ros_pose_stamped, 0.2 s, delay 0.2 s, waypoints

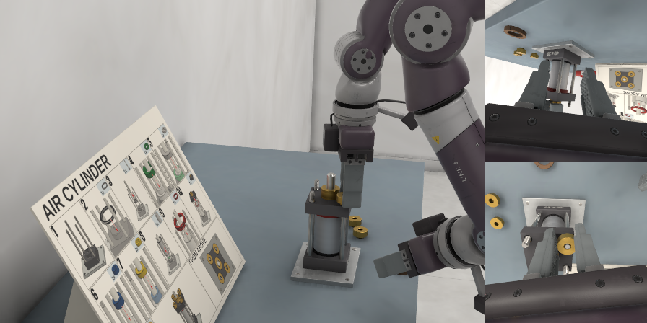R 444 10 140, -1 1 -100, -36 93 1, 24. L 350 90 80, 66 -48 -58, 59 81 0, 42. Base. Camera 173 1162 633, 34 -87 -35, -93 -37 1
right_pose: {position: {x: 0.4443, y: 0.0104, z: 0.1404}, orientation: {x: 0.183, y: -0.983, z: -0.003, w: 0.002}}
right_gripper: {position: 0.0245}
left_pose: {position: {x: 0.3503, y: 0.0905, z: 0.0797}, orientation: {x: 0.275, y: 0.844, z: -0.144, w: 0.437}}
left_gripper: {position: 0.0420}
base: {forward: 0.0000, left: 0.0000, turn_left: 0.000}

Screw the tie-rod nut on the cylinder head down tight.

right_pose: {position: {x: 0.4435, y: 0.0142, z: 0.1405}, orientation: {x: -0.035, y: -0.999, z: -0.003, w: 0.002}}
right_gripper: {position: 0.0000}
left_pose: {position: {x: 0.3500, y: 0.0898, z: 0.0799}, orientation: {x: 0.274, y: 0.843, z: -0.145, w: 0.439}}
